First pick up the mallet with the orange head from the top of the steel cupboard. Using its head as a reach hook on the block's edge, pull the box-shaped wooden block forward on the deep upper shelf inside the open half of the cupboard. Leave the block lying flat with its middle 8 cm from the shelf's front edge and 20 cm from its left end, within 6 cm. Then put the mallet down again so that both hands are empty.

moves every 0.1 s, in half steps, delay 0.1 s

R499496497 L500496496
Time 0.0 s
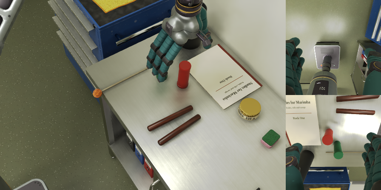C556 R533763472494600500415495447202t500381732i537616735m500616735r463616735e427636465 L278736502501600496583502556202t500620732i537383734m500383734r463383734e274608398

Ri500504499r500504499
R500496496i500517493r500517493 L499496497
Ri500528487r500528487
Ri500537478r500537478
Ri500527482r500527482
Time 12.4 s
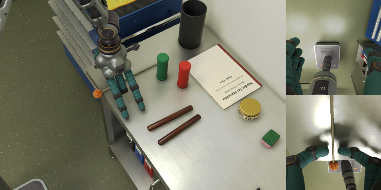C556 R466811475499600493551495414024t500472708i537664707m500525711r463664706e416623461 L278736502501600496583502556202t500620732i537383734m500383734r463383734e275608398

hold
R499496497
hold
hold
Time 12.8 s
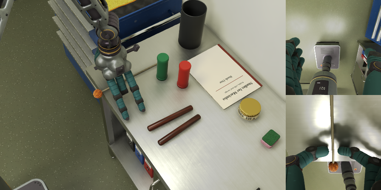C556 R466812475499600494552495415024t500472708i537664707m500525711r463664706e418624461 L278736502501600496583502556202t500620732i537383734m500383734r463383734e275608398

hold
R499498497
hold
R499498497
R499498497
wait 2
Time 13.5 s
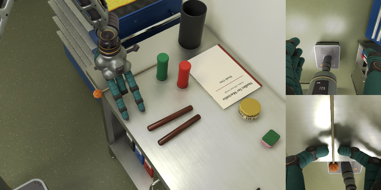C556 R465813475499600494552495415024t500472708i537664707m500525711r463664706e418624461 L278736502501600496583502556202t500620732i537383734m500383734r463383734e275608398

Rt500505500m500496500
Rt500506500m500495500
Rm500495500
Rt500504500m500495500
Rt500503500m500495500
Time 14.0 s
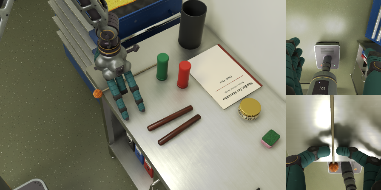C556 R465813475499600494552495415014t500477708i537664707m500520711r463664706e418624461 L278736502501600496583502556202t500620732i537383734m500383734r463383734e275608398

Rt500503500m500495500
Rt500504500m500495500
R500492496t500504500m500495500
R501486496t500504500m500495500
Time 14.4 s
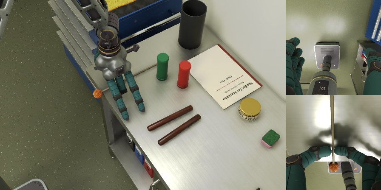C556 R465813475499600494552495415005t500481708i537664707m500514711r463664706e418624461 L278736502501600496583502556202t500620732i537383734m500383734r463383734e275608398

R501480498t500505499m500495500
R499476497t500505499m500497500
R499472497t500505500
R498474499t500503498i500498502m500494497r500498502
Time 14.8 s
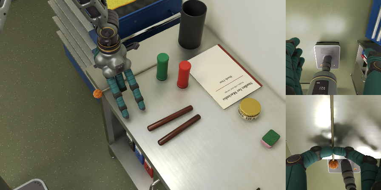C556 R466809475499600494552495415000t500485708i537664707m500510711r463664706e416622460 L278736502501600496583502556202t500620732i537383734m500383734r463383734e275608398

Rt500508495i500493506m500486492r500491507
Rt500512491i500490508m500478486r500490508
R501498498t500512492i500490508r500490508
Rt500512492i500490508r500490507
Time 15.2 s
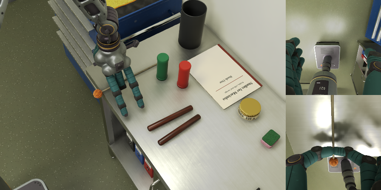C556 R465807475499600494552495415000t500487707i537656713m500508710r463656713e415620459 L278736502501600496583502556202t500620732i537383734m500383734r463383734e275608398

Rt500511493i500492506m500481488r500492506
Rt500504496i500501500m500491493r500500501
Rt500493500i500511492m500506498r500511492
Rt500488502i500515488m500515501r500515488
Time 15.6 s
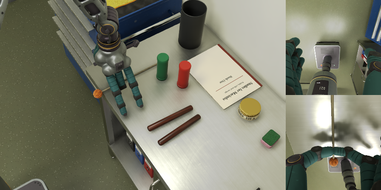C556 R465806475499600494552495415000t500486707i537651717m500508710r463651718e415620459 L278736502501600496583502556202t500620732i537383734m500383734r463383734e275608398

Rt500488502
Rt500492501
Ri500505496
hold
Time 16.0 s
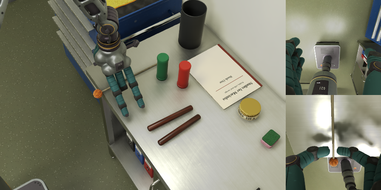C556 R465807475499600494552495415020t500475708i537661710m500522711r463663707e415620459 L278736502501600496583502556202t500620732i537383734m500383734r463383734e275608398

Ri500503497
hold
hold
R500500496
R500504496
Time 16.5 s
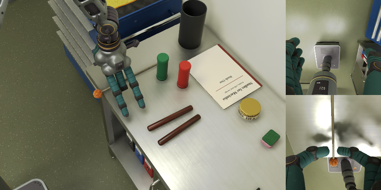C556 R465807475499600494552495415021t500474708i537664706m500523711r463664707e415620459 L278736502501600496583502556202t500620732i537383734m500383734r463383734e275608398

R499508497
R499510497
R499512497
R501510496
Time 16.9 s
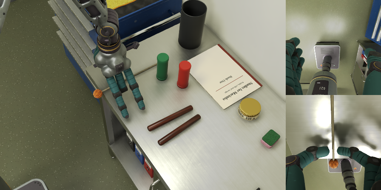C556 R465809475499600494552495415021t500474708i537664706m500523711r463664707e416622460 L278736502501600496583502556202t500620732i537383734m500383734r463383734e275608398

R501510496
R499508497
R499506497
R501502498
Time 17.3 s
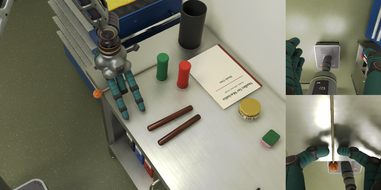C556 R466812475499600494552495415021t500474708i537664706m500523711r463664707e417624461 L278736502501600496583502556202t500620732i537383734m500383734r463383734e275608398

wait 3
R499498497
hold
hold
Rm500501500
R500500496
hold
hold
Rt500504500m500497500
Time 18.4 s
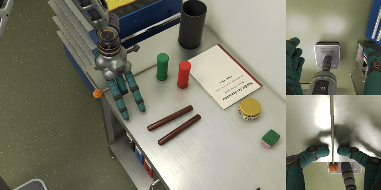C556 R466813475499600494552495415021t500474708i537664706m500523710r463664707e418624461 L278736502501600496583502556202t500620732i537383734m500383734r463383734e275608398

R499498497t500505500m500496500
hold
Rt500504501m500496501
R500498496m500496501
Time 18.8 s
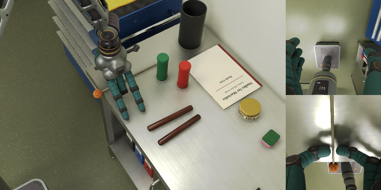C556 R466813475499600494552495415014t500478707i537664706m500520710r463664707e418624461 L278736502501600496583502556202t500620732i537383734m500383734r463383734e275608398

Rt500503501m500496501
Rt500504500m500495500
Rt500504500m500495500
Rt500504500m500495500
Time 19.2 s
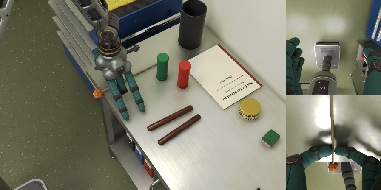C556 R466813475499600494552495415004t500482708i537664706m500514710r463664707e418624461 L278736502501600496583502556202t500620732i537383734m500383734r463383734e275608398

Rt500504500m500495500
Rt500499500m500499500
R499498497t500501499i500496503m500497498r500497503
Rt500501498i500491507m500496497r500491508
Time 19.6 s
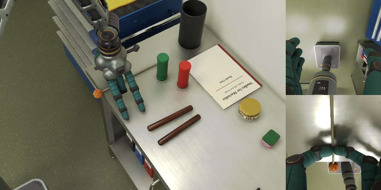C556 R466813475499600494552495415000t500484708i537664706m500512711r463664707e418624461 L278736502501600496583502556202t500620732i537383734m500383734r463383734e275608398

Rt500503499i500490508r500490508
Ri500491507
Ri500492506m500496499r500493505
Ri500492506m500495498r500491507
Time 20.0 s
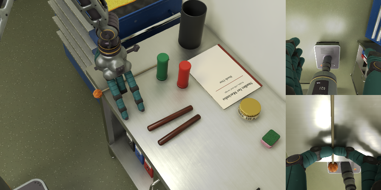C556 R466813475499600493552494415000t500484708i537656713m500511710r463656713e417624461 L278736502501600496583502556202t500620732i537383734m500383734r463383734e275608398

Rt500503498
Rt500504498i500493505m500494497r500493505
Rm500493496r500495504
Rt500505497i500494505m500492496r500495503
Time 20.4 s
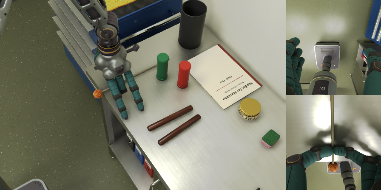C556 R466813474500600492552493415000t500484708i537653715m500511710r463653716e416625462 L278736502501600496583502556202t500620732i537383734m500383734r463383734e275608398

R497496501i500494505r500494504
R498492499t500506497i500493505m500491495r500495504
R498488499m500490495r500493505
R498484499
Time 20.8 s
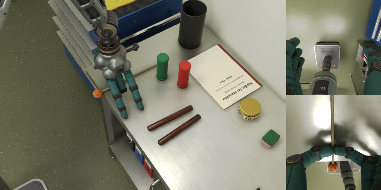C556 R466812475500600492552493415000t500484708i537650718m500511710r463650718e415625462 L278736502501600496583502556202t500620732i537383734m500383734r463383734e275608398

R500480500t500507496i500494504m500489494r500496502
R501476498t500508495i500495503m500488493r500496502
R501474496i500495503m500487492r500495503
R501478496t500509495i500496503r500495503
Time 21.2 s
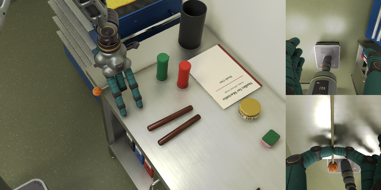C556 R466808475499600494552495415000t500484708i537643723m500511711r463643722e416622460 L278736502501600496583502556202t500620732i537383734m500383734r463383734e275608398

R499486497i500496502m500486492r500495503
Rt500509494i500496502m500485491r500496502
Rt500510494i500496502r500496502
Ri500497502m500484490r500496502
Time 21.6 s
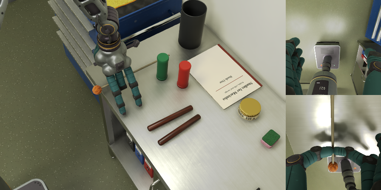C556 R466806475499600494552495415000t500485708i537637725m500511711r463638725e415620458 L278736502501600496583502556202t500620732i537383734m500383734r463383734e275608398

R501496496500498500500
R505490493501492498500t500511493i500496502m500482489r500496502
R509486488499484497500
R513484482497474497500t500512493i500496502m500481489r500496502
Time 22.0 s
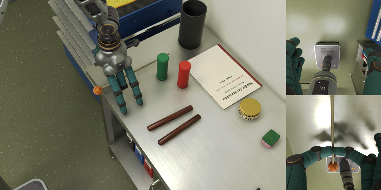C556 R467806474500600494555495417000t500485708i537634728m500511711r463634727e415619458 L278736502501600496583502556202t500620732i537383734m500383734r463383734e275608398

R519484479495468496500i500496502m500481488r500496502
R519488477495466496500
R517490477495466496500t500513492i500496502m500479487r500496502
R517492477496468494500i500496502m500479486r500496502
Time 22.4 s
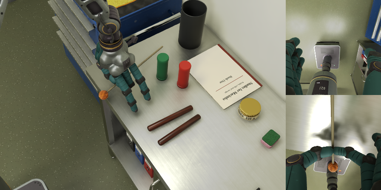C556 R470803470505600491574491433000t500485708i537630730m500511711r463630729e416617456 L278736502501600496583502556202t500620732i537383734m500383734r463383734e275608398

R517492479496468494500
R517494479495468496500i500497501r500497502
R519496479495466496500
R519498479496468494500
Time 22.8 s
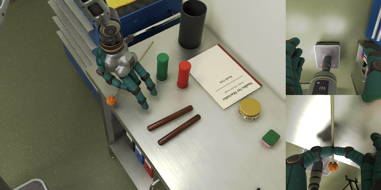C556 R474803466511599491588486455000t500485708i537626731m500511711r463626731e418615453 L278736502501600496583502556202t500620732i537383734m500383734r463383734e275608398

R517502479496468494500
R517504479495468496500
R519506477495468496500i500499501r500499500
R519508477496468494500
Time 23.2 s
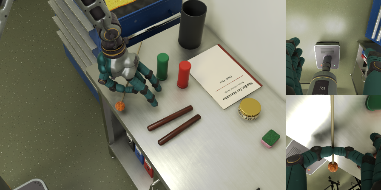C556 R478804462517598491596482480000t500485708i537625732m500511711r463625732e422615451 L278736502501600496583502556202t500620732i537383734m500383734r463383734e275608399

R517510477496468494500
R515514482497476497500
R509518488499484497500
R502516494
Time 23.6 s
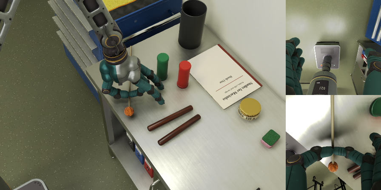C556 R482808458522597492598478502000t500485708i537624732m500511711r463624732e427617450 L278736502501600496583502556202t500620732i537383734m500383734r463383734e275608398

R499508497
hold
hold
hold
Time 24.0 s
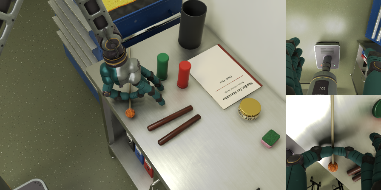C556 R482810458523597493597477503000t500485708i537624732m500511711r463624732e429618450 L278736502501600496583502556202t500620732i537383734m500383734r463383734e275608399

R500498496500500500500t500509495m500486492
Rt500502499m500496498
Rt500499500m500501500
Rt500498500
Rt500497500m500502500
Rt500497500m500503500
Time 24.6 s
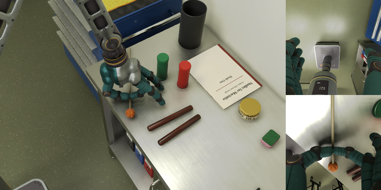C556 R483810458523597493597477503000t500484708i537624732m500511711r463624732e429618450 L278736502501600496583502556202t500620732i537383734m500383734r463383734e275608398

Rt500492500i500511494m500509500r500511495
Rt500491500i500522488m500511500r500522488
Rt500494500i500527485r500522487
Rt500497500i500525483m500504500r500521486
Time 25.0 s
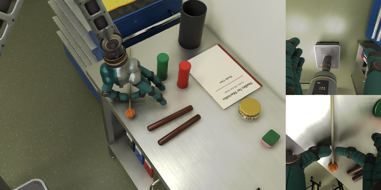C556 R483810458523597493597477503009t500479708i537629730m500517711r463630730e429619450 L278736502501600496583502556202t500620732i537383734m500383734r463383734e275608398

Ri500518486r500518487
Ri500507494
Ri500510492r500510492
Ri500509492
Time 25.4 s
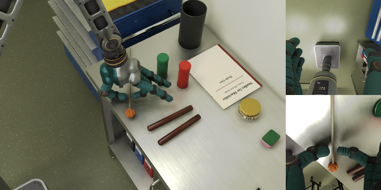C556 R482810458523597493597477503020t500475708i537655715m500523711r463658711e429618450 L278736502501600496583502556202t500620732i537383734m500383734r463383734e275608398

R501490498i500506494r500504497
R501472498i500503497
R498448499
R492422499
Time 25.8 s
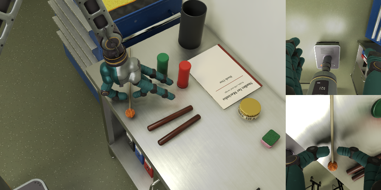C556 R483808458523597493597477503020t500474708i537663708m500523711r463664706e428617449 L278736502501600496583502556202t500620732i537383734m500383734r463383734e275608398

R485406501e450440464
R478400507499500502500e453436450
R474404512e456442447
R468410522e466448442
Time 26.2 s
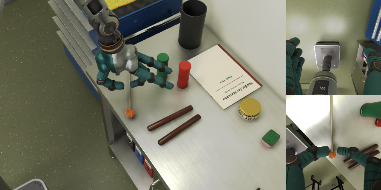C556 R480789459522597494597478503020t500474708i537664707m500523711r463664707e419602439 L278736502501600496583502556202t500620732i537383734m500383734r463383734e275608399

R466424534497500503500e478462451
R463454557498500506500e484490492
R464482578499500508500e486514531
R467496592499500508500e489526551
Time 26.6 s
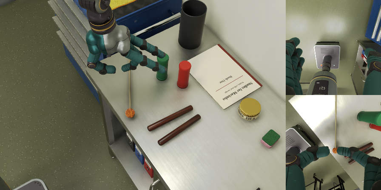C556 R472774467520598495598480503020t500474708i537664707m500523711r463664707e414593427 L278736502501600496583502556202t500620732i537383734m500383734r463383734e275608399

R472500596501500509500
R475498593503500510500
R479498593505500510500
R486500593505500508500
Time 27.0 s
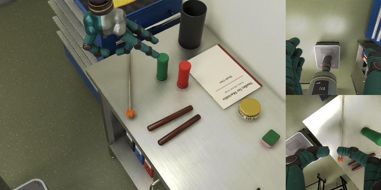C556 R466774488514599494599486502020t500474708i537664707m500523711r463664707e412599437 L278736502501600496583502556202t500620732i537383734m500383734r463383734e275608399

R497506591505500508500
R520516583505498508500
R540532569506498507500
R550556549507500505500
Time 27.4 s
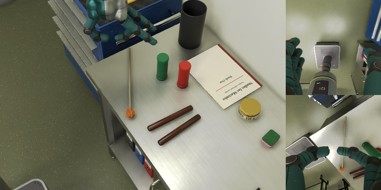C556 R465776507508600494600492502020t500474708i537664707m500523711r463664707e413608448 L278736502501600497583501556202t500620732i537383734m500383734r463383734e275608398

R549574534507500503500
R546582524
R540576518
R532560512
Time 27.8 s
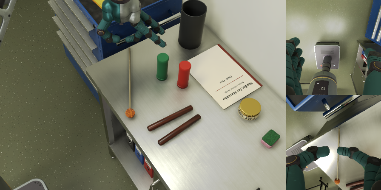C556 R474789516504600494600496503020t500474708i537664707m500523711r463664707e421625460 L278736502501600497583501556202t500620732i537383734m500383734r463383734e275608398

R521540508
R510516502
R503500499
hold
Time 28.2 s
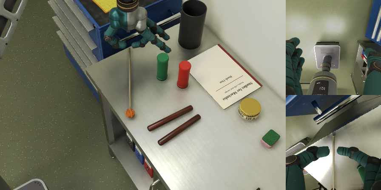C556 R480802519504600496600496503020t500474708i537664707m500523711r463664707e425633464 L278736502501600496583502556202t500620732i537383734m500383734r463383734e275608398

hold
R501516498
R500534500t500503499i500497502m500495498r500498501
R501538498t500502500i500501500m500498500r500500499
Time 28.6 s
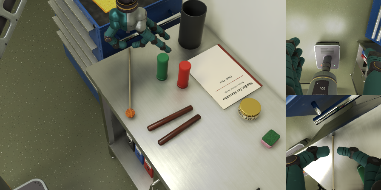C556 R480803520505600497600495502020t500474708i537664707m500523711r463664707e426633464 L278736502501600496583502556202t500620732i537383734m500383734r463383734e275608398

R500528500t500504498i500498502m500495497r500498501
R499520497503502499500t500508496i500493506m500489494r500492506
R497514497t500501500i500501500m500498500r500501500
R499508497t500503499i500496503m500496499r500497503
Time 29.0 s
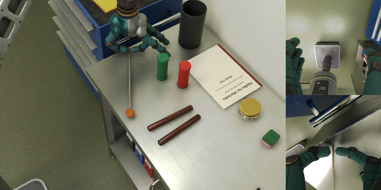C556 R480811520505600497600495502010t500478706i537661709m500517708r463661709e427639467 L278736502501600496583502556202t500620732i537383734m500383734r463383734e275608398

R499506497t500497502i500505495m500506504r500505496
hold
Ri500505496r500504496
hold
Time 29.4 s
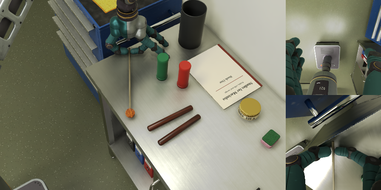C556 R480813520505600497600495501010t500479707i537662708m500517709r463662708e427640468 L278736502501600496583502556202t500620732i537383734m500383734r463383734e275608398

Rt500499501
Rt500503501m500498501
Rt500506501m500496501
Rt500505500m500495500
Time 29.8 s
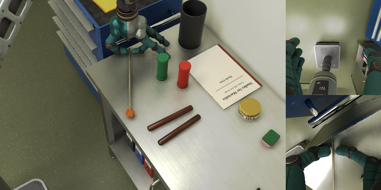C556 R480813520505600497600495501011t500479708i537665706m500518711r463664706e427640467 L278736502501600496583502556202t500620732i537383734m500383734r463383734e275608398

Rt500505500m500495500
Rt500504500m500495500
Rm500495500
Rt500500499i500499501m500497498r500500501
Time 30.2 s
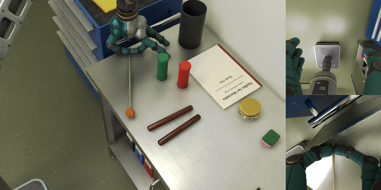C556 R480813520505600497600495501001t500484708i537664706m500513711r463664706e427640467 L278736502501600496583502556202t500620732i537383734m500383734r463383734e275608398

Rt500501498i500495504m500496497r500496504
Rt500503498i500493506m500495497r500493506
R500494496502500501500i500493506r500493506
R500492496i500494505m500496499r500494505
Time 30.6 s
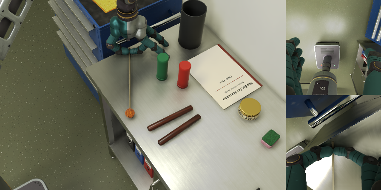C556 R480813520505600497600495501000t500484707i537659711m500512710r463659711e427640467 L278736502501600496583502556202t500620732i537383734m500383734r463383734e275608398

R500488496504500501500
R499484497504500500500i500496503m500495498r500495504
R499478497506500500500t500503498i500496503r500495504
R497474497508500501500t500504498i500495503m500494497r500495503
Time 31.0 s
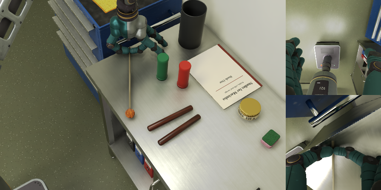C556 R480811520505600500600495502000t500485708i537654715m500511710r463654715e428638466 L278736502501600496583502556202t500620732i537383734m500383734r463383734e275608398

R502474494508500501500i500495503m500493497r500496503
R502474494506500500500t500505497i500496503m500492496r500496503
R501478496506500500500i500497502r500496503
R500482496t500506497i500497503m500491495r500495503
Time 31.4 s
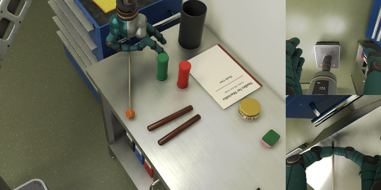C556 R480806520505600506600494502000t500485708i537649719m500511710r463649719e430632461 L278736502501600496583502556202t500620732i537383734m500383734r463383734e275608398

Ri500496503m500490495
R499494497501500503500t500507496i500496503m500490494r500497502
Rm500489494r500497502
Rt500508495i500497502m500488493r500496502
